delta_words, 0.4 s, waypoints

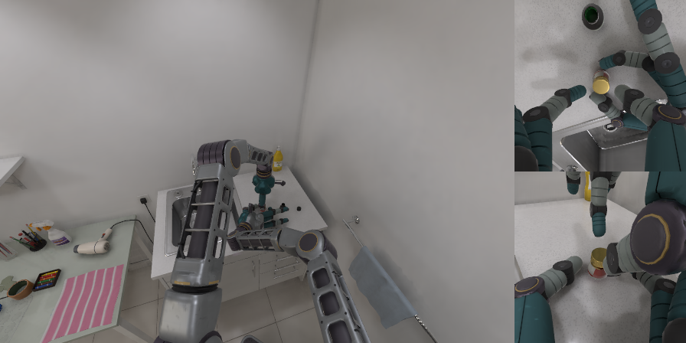R 33 1027 835, 40 34 85, 92 -15 -37, 68, tips 0 -50 232, 37 161 210, 0 47 234, -37 164 206. L 38 969 844, 0 100 3, -13 3 -99, 54, tips 0 43 232, 37 -164 207, 0 -40 234, -37 -164 207. Camera 1056, 0 65 76, 100 0 0

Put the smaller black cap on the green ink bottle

R left 20 up 20 near 40 tipaway 0 close 1t500500500i500504496m500501500r500500500 L right 40 up 20 ccw 6 close 9t500494499i500504503m500509498r500504503
